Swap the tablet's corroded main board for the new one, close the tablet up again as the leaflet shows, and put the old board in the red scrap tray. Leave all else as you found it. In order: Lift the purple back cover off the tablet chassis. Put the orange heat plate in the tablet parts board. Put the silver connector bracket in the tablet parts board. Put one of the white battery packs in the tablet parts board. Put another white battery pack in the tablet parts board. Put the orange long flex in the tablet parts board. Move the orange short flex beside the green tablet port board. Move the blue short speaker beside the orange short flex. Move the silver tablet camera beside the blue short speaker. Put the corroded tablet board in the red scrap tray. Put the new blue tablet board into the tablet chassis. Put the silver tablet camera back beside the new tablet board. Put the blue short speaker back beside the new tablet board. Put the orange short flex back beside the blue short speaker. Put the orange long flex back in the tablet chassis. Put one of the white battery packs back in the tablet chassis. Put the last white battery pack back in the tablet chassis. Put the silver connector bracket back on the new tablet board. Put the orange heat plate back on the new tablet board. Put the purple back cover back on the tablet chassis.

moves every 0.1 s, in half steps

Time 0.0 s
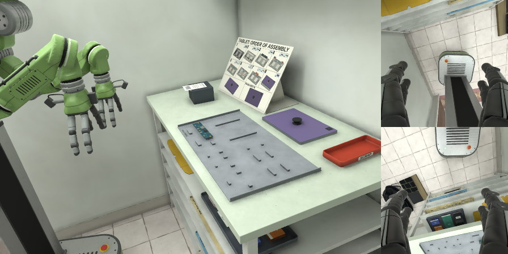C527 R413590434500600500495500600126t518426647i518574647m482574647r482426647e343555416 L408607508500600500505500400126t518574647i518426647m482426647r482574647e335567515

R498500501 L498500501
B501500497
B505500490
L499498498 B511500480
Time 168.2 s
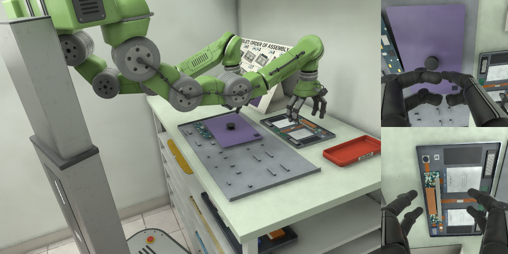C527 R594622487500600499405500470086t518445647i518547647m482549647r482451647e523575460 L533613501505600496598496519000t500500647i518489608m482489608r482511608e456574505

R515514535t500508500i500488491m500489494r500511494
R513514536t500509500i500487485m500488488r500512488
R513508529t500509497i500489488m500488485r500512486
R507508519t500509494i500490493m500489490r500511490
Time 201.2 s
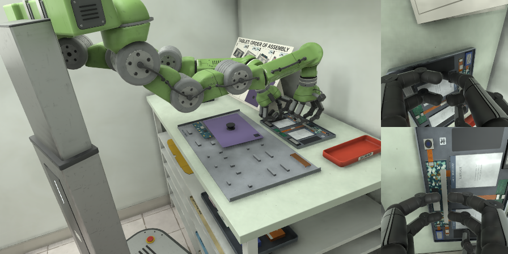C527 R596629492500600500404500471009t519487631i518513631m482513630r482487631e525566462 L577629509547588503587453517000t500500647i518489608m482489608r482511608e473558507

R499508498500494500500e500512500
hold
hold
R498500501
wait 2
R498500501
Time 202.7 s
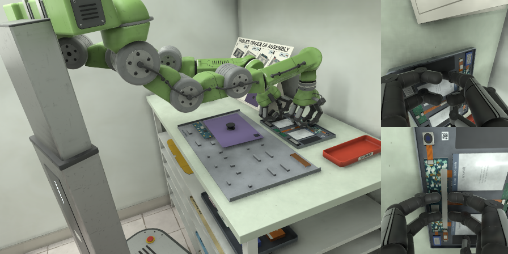C527 R596633492501600500405500468010t519487631i518513631m482513630r482487631e525569463 L577629509547588503587453517000t500500647i518489608m482489608r482511608e473558507

R498504501
hold
R498502501 Lt501500501
R498502501
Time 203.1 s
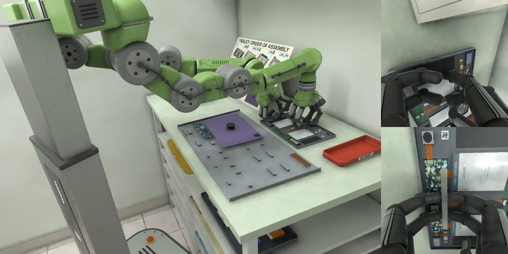C527 R596633492501600500405500468010t519487631i518513631m482513630r482487631e525570463 L577629509547588503587453517000t500500647i518489608m482489608r482511608e473558507

R498502501
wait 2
Rt500504500i500497500m500497500r500503500
Rt500506500i500495500m500495500r500505500
Ri500495500r500505500
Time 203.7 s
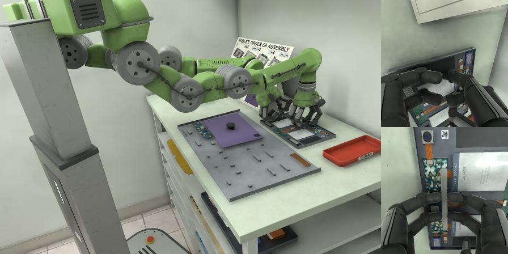C527 R596633492501600500405501468004t519490631i518511631m482511631r482489631e525570463 L577629509547588503587453517000t500500647i518489608m482489608r482511608e473558507

Rt500502500i500495500m500495500r500505500
Rt500501498i500496498m500497498r500503498
Rt500505495i500491494m500491494r500509494
Rt500509493i500486490m500486490r500514490 Lt501499501
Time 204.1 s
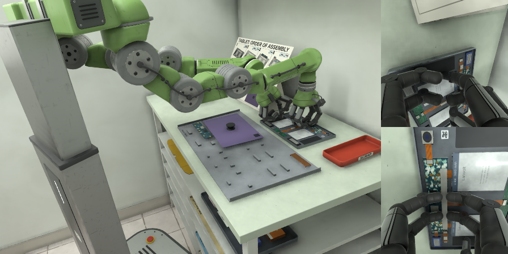C527 R596633492501600500405500468004t519490631i518510631m482510631r482490631e525570463 L577629509547588503587453517000t500500647i518489608m482489608r482511608e473558507

Ri500485490r500515490
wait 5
R500498500 Lt502500500
hold
R500496500
hold
R500494500
hold
R500492500
Lt501500501
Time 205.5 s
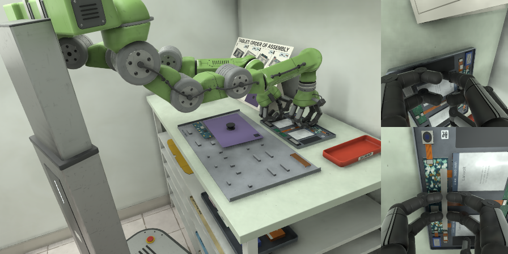C527 R596633492501600500405501468004t519490631i518510631m482510631r482490631e525569463 L578629509547588503587453517000t500500646i518489608m482489608r482511608e473558507

R498494501
hold
R498498501 Lt501499501
hold
R500496500
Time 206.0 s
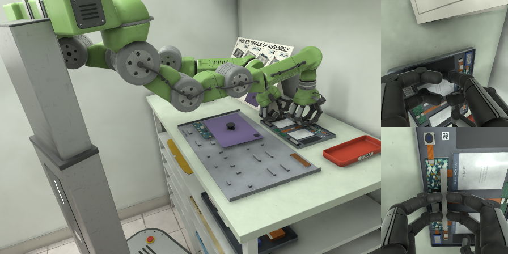C527 R596632492501600500405501468004t519490631i518510631m482510631r482490631e525569463 L577629509547588503587453517000t500500647i518489608m482489608r482511608e473558507

hold
hold
R497500499
hold
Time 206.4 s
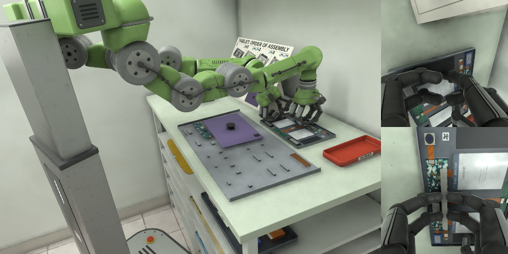C527 R596632492501600500405500468004t519490631i518510631m482510631r482490631e525569463 L577629509547588503587453517000t500500647i518489608m482489608r482511608e473558507

hold
R498498501
R498492501 Lt502500501
R497484499
R488476490
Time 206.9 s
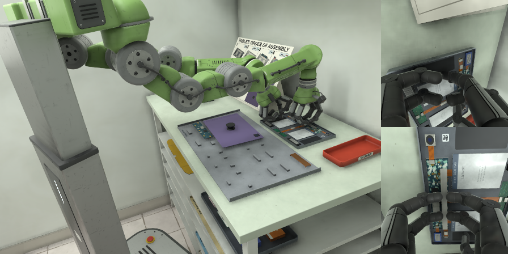C527 R596630492501600500405501468004t519490631i518510631m482510631r482490631e525568463 L577629509547588503587453517000t500500647i518489608m482489608r482511608e473558507

R475472479
R462478465
R451490454
R443498448
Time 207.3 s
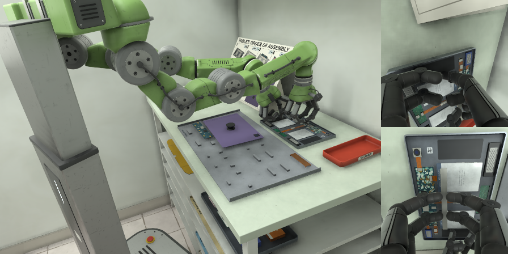C527 R589626486501600500405501468004t519490631i518510631m482510631r482490631e517572458 L577629509547588503587453517000t500500647i518489608m482489608r482511608e473558507

R440502447
R440504447
R442504446
R442502446
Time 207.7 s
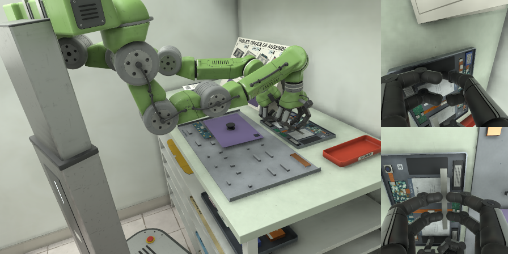C527 R577626475502600500405502468004t519490631i518510631m482510631r482490631e505579451 L577629509547588503587453517000t500500647i518489608m482489608r482511608e473558507

R444502446
R445502448
R448504451
R457514458 Lt502499500
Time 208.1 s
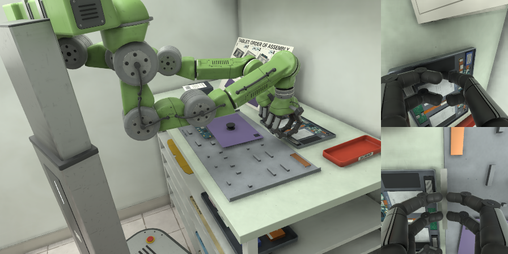C527 R566626464502600500405502468004t519490631i518510631m482510631r482490631e493582444 L577629509547588503587453517000t500500647i518489608m482489608r482511608e473558507

R469522467
R482524481
R494522494 Lt501498500
R498514501
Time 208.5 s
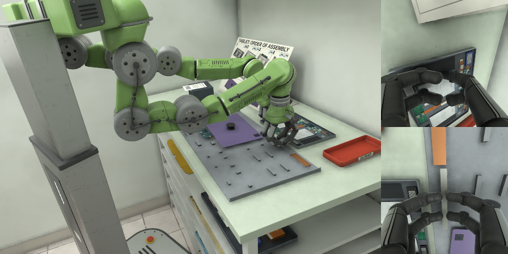C527 R562631460501600500405501468004t519490631i518510631m482510631r482490631e489585442 L577629509547588503587453517000t500501647i518489608m482489608r482511608e473558507

Lt501498500
hold
hold
R497500499
R497502499 Lt501498500
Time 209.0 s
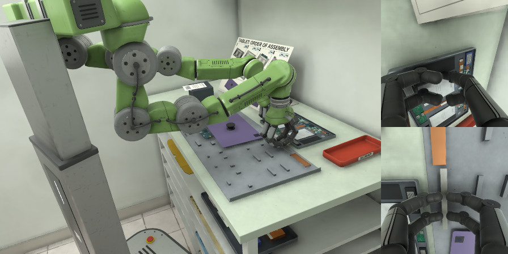C527 R562631460500600500405500468004t519490631i518510631m482510631r482490631e489585442 L577629509547588503587453517000t500500647i518489608m482489608r482511608e473558507

R498504501
R498504501 Lt502497500
hold
R498502501
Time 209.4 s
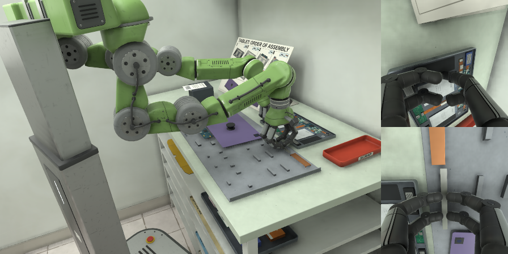C527 R561632460500600500405500468004t519490631i518510631m482510631r482490631e488585442 L577629509547588503587453517000t500500647i518489608m482489608r482511608e473558507

R500504500t499509494m500485490r500516489
hold
R500502500
R498504501
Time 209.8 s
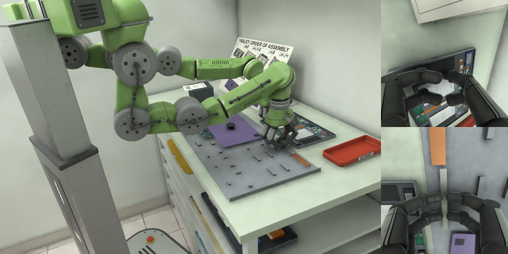C527 R562633460500600500405500468003t518490631i518510631m482510631r482490631e489586442 L577629509547588503587453517000t500500647i518489608m482489608r482511608e473558507

R498504501
R500504500
R500504500
R498500501
Lt501497499
R500500500
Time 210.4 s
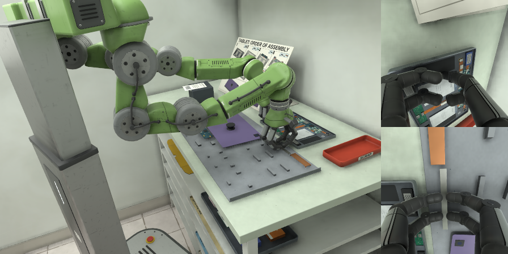C527 R561633460501600500405501468003t518490631i518510631m482510631r482490631e488586442 L577629509547588503587453517000t500500647i518489608m482489608r482511608e473558507

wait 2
Lt502497499
Rt501507496i500488493m500488493r500513492
Rt500503498i500495497m500495497r500505497 Lt502496499
Rt500499500i500501500m500501500r500499500 L487520500
hold
Rt500498500i500502500m500502500r500498500
Rt500496500i500504500m500503500r500497500
Rt500497500i500503500
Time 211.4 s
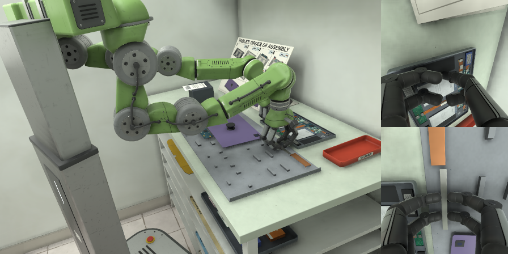C527 R562634460500600500405500468009t518487631i518513631m482512631r482487631e488586442 L577629509547588503587453517000t500500646i518489608m482489608r482511608e473558507

Lt502496500
hold
L487522498
R498496501
R500494500
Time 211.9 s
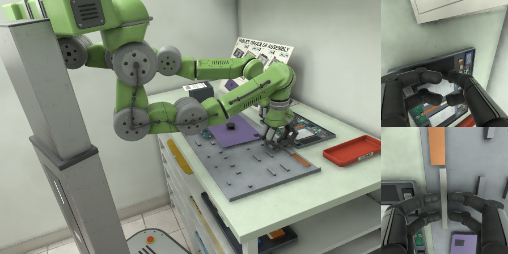C527 R561633460501600500405501468011t518486631i518514631m482513631r482486631e488586442 L577629509547588503587453517000t500500647i518489608m482489608r482511608e473558507

R500490500
R500484500
R501476502
R504470505
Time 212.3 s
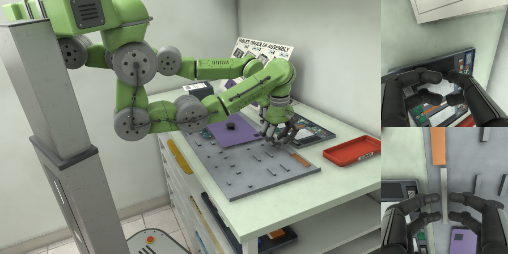C527 R562629460501600500405501468011t518486631i518514631m482513631r482486631e489584442 L577629509547588503587453517000t500500647i518489608m482489608r482511608e473558507

R509466507
R514468510
R520470510
R521476512
